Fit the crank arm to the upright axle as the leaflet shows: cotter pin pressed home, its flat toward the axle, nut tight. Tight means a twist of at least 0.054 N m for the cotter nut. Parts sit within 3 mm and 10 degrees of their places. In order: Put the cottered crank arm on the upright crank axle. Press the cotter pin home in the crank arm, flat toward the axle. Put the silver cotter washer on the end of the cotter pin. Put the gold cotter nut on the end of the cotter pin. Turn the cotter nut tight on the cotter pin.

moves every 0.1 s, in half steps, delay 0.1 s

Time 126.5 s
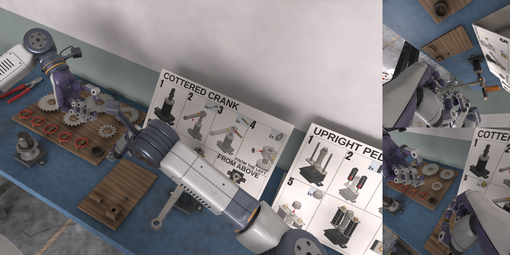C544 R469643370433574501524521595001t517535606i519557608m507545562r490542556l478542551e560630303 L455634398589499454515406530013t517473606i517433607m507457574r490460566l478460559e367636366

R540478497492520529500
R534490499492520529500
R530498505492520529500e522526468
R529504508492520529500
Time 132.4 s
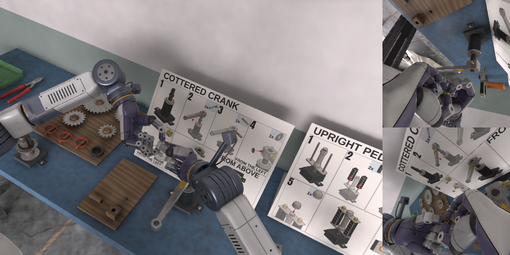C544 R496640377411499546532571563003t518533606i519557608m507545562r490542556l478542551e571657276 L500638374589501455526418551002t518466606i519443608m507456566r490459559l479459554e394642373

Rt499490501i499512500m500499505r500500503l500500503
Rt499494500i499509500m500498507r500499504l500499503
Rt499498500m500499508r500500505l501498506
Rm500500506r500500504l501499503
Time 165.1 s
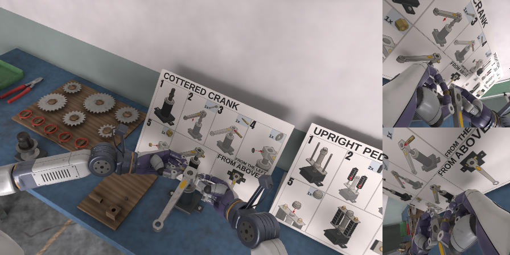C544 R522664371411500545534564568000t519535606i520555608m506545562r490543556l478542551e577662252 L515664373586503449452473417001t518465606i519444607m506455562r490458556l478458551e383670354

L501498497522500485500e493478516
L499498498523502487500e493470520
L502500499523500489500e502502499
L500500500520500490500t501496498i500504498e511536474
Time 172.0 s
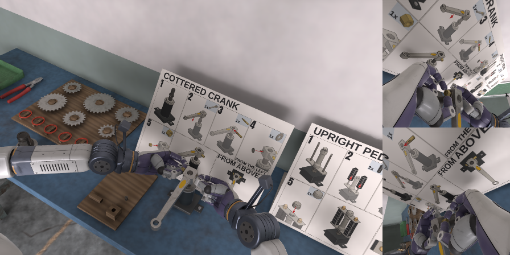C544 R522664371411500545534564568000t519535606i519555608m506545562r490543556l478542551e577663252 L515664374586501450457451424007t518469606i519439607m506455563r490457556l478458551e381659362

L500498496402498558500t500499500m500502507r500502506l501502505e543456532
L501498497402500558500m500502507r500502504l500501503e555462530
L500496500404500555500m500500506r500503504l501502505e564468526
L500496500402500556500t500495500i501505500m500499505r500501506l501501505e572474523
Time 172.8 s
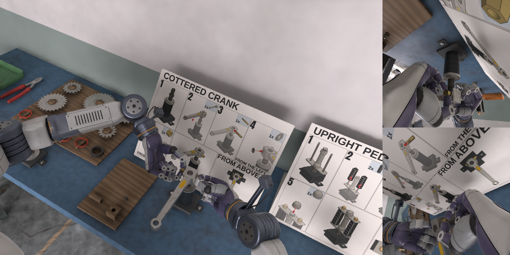C544 R522664371411500545534564568000t519535606i519555608m506545562r490543556l478542551e577663252 L515663373586501450524411539003t517467607i519442608m506456574r490460566l479461559e403646372

L500500500500500500500t500495498i500503498m500500498r500500498l500500499
Lt501493497i501505497m500500497r500500497l501500497
L500500500521500487500m500500497r500500497
L498504501560502466500t500494497i501506497m500500497r500500497l501500497
L499504503590502450500t500494498m500500497r500500497
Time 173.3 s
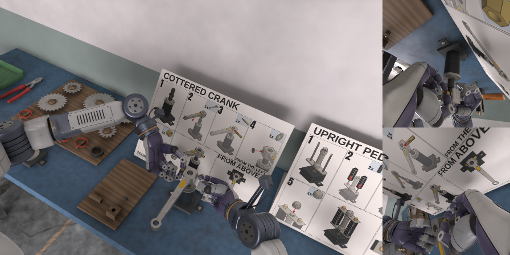C544 R522664371411500545534564568000t519535606i519555608m506545562r490543556l478542551e577663252 L515663373586501450522409535000t518465605i519443607m506456571r490460563l479461557e403646372

L499504503598502444500i501506497m500500497r500500497l500500498e426516482
L499504503599502441500m500500497r500500497l500500498e429522479
L501502502599502441500m500500497l500500498
L501502502598500444500m500500497r500499497l500499498
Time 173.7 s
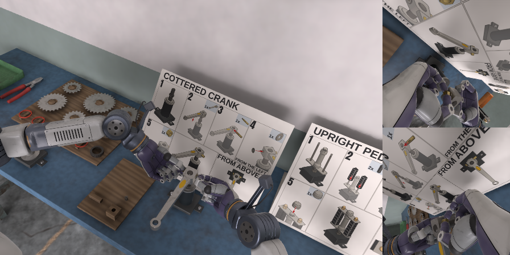C544 R522664371411500545534564568000t519535606i519555608m506545562r490543556l478542551e577663252 L515664373586502449483407468000t517466606i519444607m507456567r490460560l479461554e389650369

L501500502598500442500
L501500502598502442500m500499498l500499499
L501498502599502441500
L498498501577500455500t500497498i500503498
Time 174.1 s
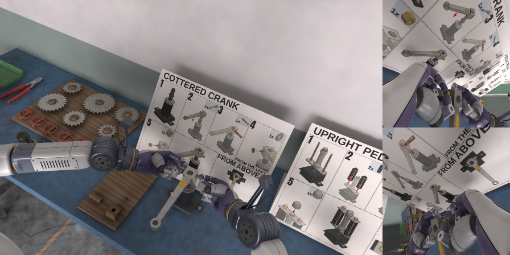C544 R522664371411500545534564568000t519535606i519555608m506545562r490543556l478542551e577663252 L515664374586502449453463419001t518465606i519444607m507456564r490459557l479460552e381659362

L498500501537500479500t500501500i500500501m500501501
L498500501486500508500t500503500i500498500
L500500500439498535500t500505501i499496500e497508493
L499500496412498550500t500504500e504500500
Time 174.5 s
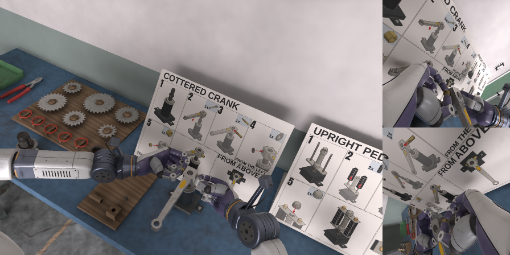C544 R522664371411500545534564568000t519535606i519555608m506545562r490543556l478542551e577663252 L515664374586503449449496414002t517467606i518443608m507456564r490459557l479459552e381658362

L499500496404498555500t500501500i499496500m500500502r500500502l500501501e516474519
L499498498402498558500i500498500m500500505r500502503l500501504e530456533
L499498498402498558500m500500506r500501505l500501503e542456535
L499498498402498558500t500499500m500500506e553462531
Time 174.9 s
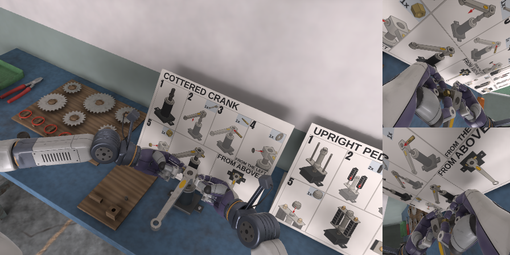C544 R522664371411500545534564568000t519535606i519555608m506545562r490543556l478542551e577662252 L515664373586501450466427441007t517470606i518438608m507456567r490460559l478460553e384655365

L499496498401500559500m500500504l500500502e565466528
L502496499402500556500t500495500i500505500m500500503r500500504l501500504e572472523
L502496499402498556500
L500496500423500545500t500499500i500505500
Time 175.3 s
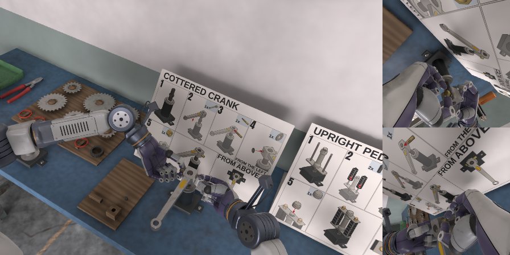C544 R522664371411500545534564568000t519535606i519555608m506545562r490543556l478542551e577663252 L515663373587501450505400506005t517468606i518439608m507457573r490460563l479461557e396648371

Rt500506497 L500500500462502524500t501502500i501505500l500500501
L500502500490500506500t500500499i500501499
Lt501496498i501503498m500500498r500499498l500500499
Lt501492497i501504497m500500497r500500497l500500497
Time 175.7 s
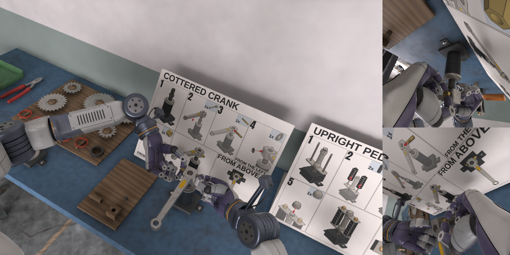C544 R522664371411500545534564568000t518535606i519555608m506545562r490543556l478542551e577663252 L515663373586502450525412540003t517468607i519444608m507457574r490460566l479461559e405646372

Lt501493497i501505497m500500497r500500497
L501500502507500495500t501493497i501506497m500500497r500500497l501500497
L500502500540502476500m500500497r500500497
L500504500577502457500t500493497m500500497r500500497l501499498
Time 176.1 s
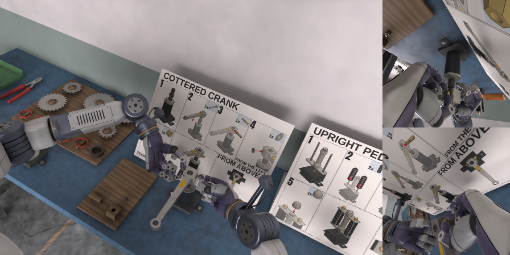C544 R522664371411500545534564568000t518535606i519555608m506545562r490543556l478542551e577663252 L515663373587501450524411538000t518465606i519444607m507456570r490460562l479461556e404647372

L499504503595502445500m500500497r500500497l500500498
L499504503600502443500m500500497l500500498e427520479
L501502502598500444500m500500497r500499498l500500498e434524474
L501502502598502442500e443534471
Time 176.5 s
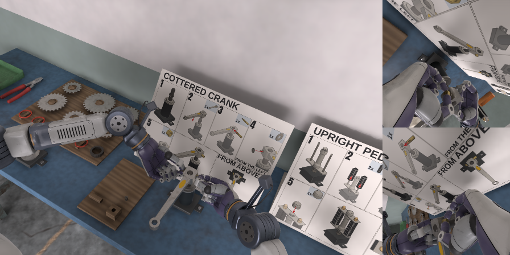C544 R522664371411500545534564568000t518535606i519555608m506545562r490543556l478542551e577663252 L515664373586502449489403477000t517465606i519444608m507456566r491460559l479460554e391650369

L501502502598502442500m500499498r499499498l500499499e456544466
L501500502599502441500e467546466
L501500502599502441500e482532475
L501500502593500446500t501495498i501505498r500499499l500499499e496506495
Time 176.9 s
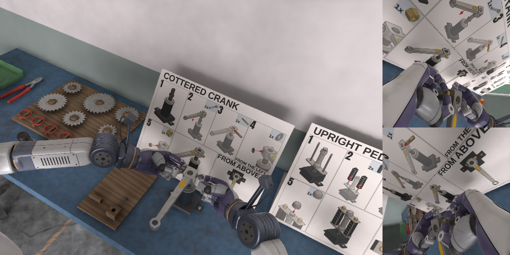C544 R522664371411500545534564568000t518535606i519555608m506545562r490543556l478542551e577662252 L515664374586503449456454423001t517465606i519443608m507456564r490459557l479459552e382658363

L499500503558500466500t500499499i500502499r500499500l501500500e501494504
L499498503512498491500t500502500i500499500r500500501l500501500e502502499
L500498500461498520500t500504501i500497500r500501501l500501501e497520488
L499500498423498543500t500504501i500496500
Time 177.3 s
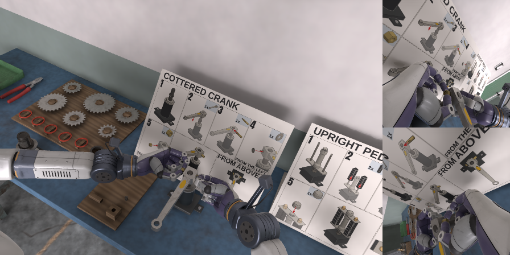C544 R522664371411500545534564568000t518535606i519555608m506545562r490543556l478542551e577662252 L515664374586503450450501414002t517466606i519443608m507455563r490458557l479459552e381658362

L499500496405498555500
L499500496404498557500t500500499i499497500m500501504r500500502l501500502
L497500497404500557500m500500506l500500502e535452535
L497498497402500558500m500500506r500501506l500501505e547452537
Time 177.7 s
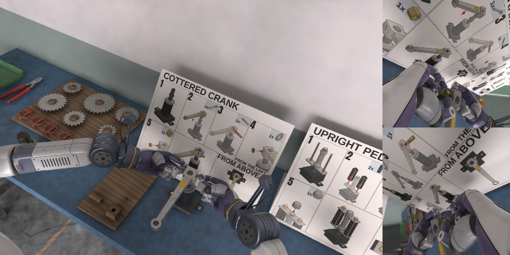C544 R522664371411500545534564568000t518535606i519555608m506545562r490543556l478542551e577663252 L515664373587501450463435434007t517470607i518439608m507456564r490459558l478460553e383658363

L499496496402500558500m499500506e558460533
L501496497402500558500t500495500i500505500m499501505r500500506l501501505e569468527
L500496500402498556500
L501496502409498553500i501505500m500500502
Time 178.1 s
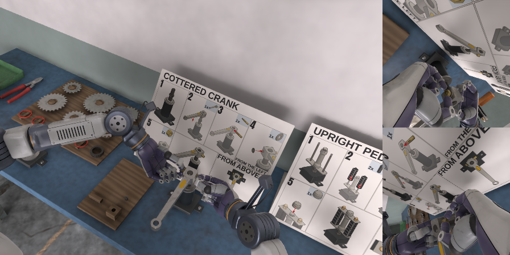C544 R522664371411500545534564568000t518535606i519555608m506545562r490543556l478542551e577663252 L515663373587501450500400497005t517468606i518439608m506457572r490460564l479461558e395650370

L501498502442500534500t501502500i501506500
L501500502477502513500t501502499i500502499
Lt501498498i500503497m500500499r500500498l500500499
Lt501495498i501504497m500500497r500500497l500500497
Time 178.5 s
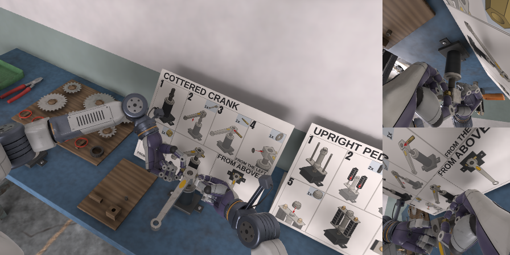C544 R522664371411500545534564568000t518535606i519555608m506545562r490543556l478542551e577663252 L514663373587501450525412540002t517467606i519443609m506457574r490460566l479461560e405648371

Lt500498499i500502498r500500497
L500500500t500498500i501503499m500500497r500500497l501500497
L500502500521500487500m500500497r500500497l501499497
L500504500560500466500m500500497r500500497
L500504500588502450500m500500497r500499498l500499498
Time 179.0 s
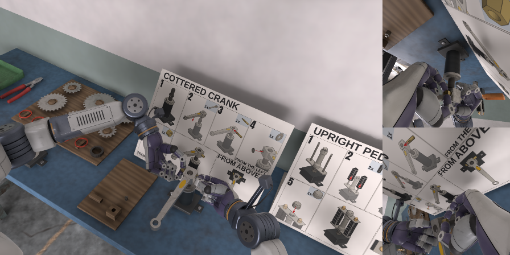C544 R522664371411500545534564568000t518535606i519555608m506545562r490543556l478542551e577663252 L515663373586501450521409535001t518466606i519443608m506457570r490460562l479461556e404648371

L501504502598502444500t500498499m500500497r500499498e427518484
L503502503599502441500t500497498i500504498l500499499
L501502502599502441500t500496498m500499498r500499498l500499498
L501502502600502443500t501496498i501505497m500499498r500499498
